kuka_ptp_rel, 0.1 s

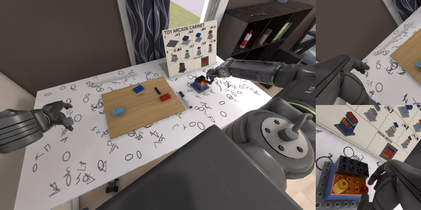R joints 94 96 -121 89 61 -32 47, 406 -619 764, -1 0 -100, 84 -54 -1, 10, tips 14 23 91, 15 55 92, 6 37 62, -9 35 54, -18 34 48. L joints 107 50 -116 133 40 -65 90, 478 121 904, 17 -3 -99, -97 17 -17, 81, tips 12 8 104, 20 -86 105, 5 -87 105, -9 -34 55, -18 -33 50. Torso joints 631. Base. Head -33 55. Camera 113 -41 1291, 48 -32 -82, -55 -84 0

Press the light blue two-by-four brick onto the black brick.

R: PTP_REL {A1 0.34, A2 0.68, A3 1.01, A4 0.48, A5 0.69, A6 -1.13, A7 -1.29}
R: GRIP(10.0)
R: SET_ring({ring_x 0.0, ring_y -1.0, ring_z 1.0})
